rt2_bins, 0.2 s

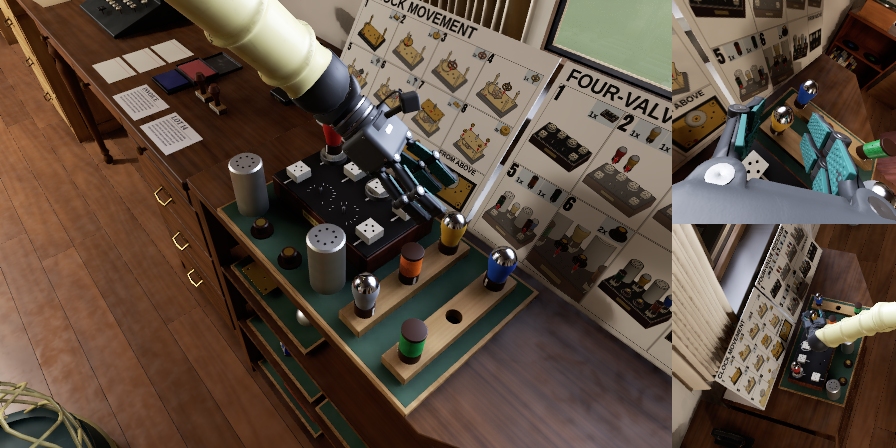R 937 -258 132, 43 -65 -63, -83 -56 1, 58. Camera 553 -599 596, 37 58 -73, 84 -54 -1

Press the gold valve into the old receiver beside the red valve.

0 135 117 113 128 128 128 123
